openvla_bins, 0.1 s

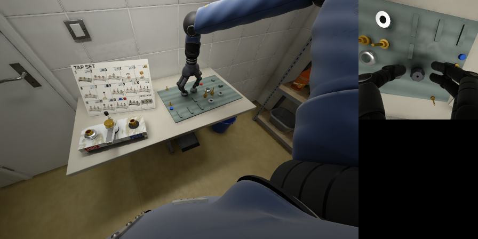R 68 -202 819, 0 65 76, -84 41 -35, 55, tips 0 -39 164, 15 38 165, -15 38 165. Base. Camera 591, 0 -64 -77

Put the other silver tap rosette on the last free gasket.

146 122 139 128 128 128 92 128 128 128 128 128 128 128 128 128 128 128 128
